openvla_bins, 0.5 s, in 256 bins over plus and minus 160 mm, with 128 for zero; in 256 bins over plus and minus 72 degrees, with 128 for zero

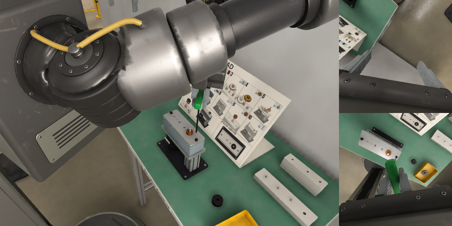R 84 -29 642, 1 73 68, 96 19 -21, 17. L -178 -412 882, 0 73 68, -83 -37 41, 110. Base. Camera 1554, 0 -73 -68

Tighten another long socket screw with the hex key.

97 94 157 128 129 128 0 128 128 128 128 128 128 255 128 128 128
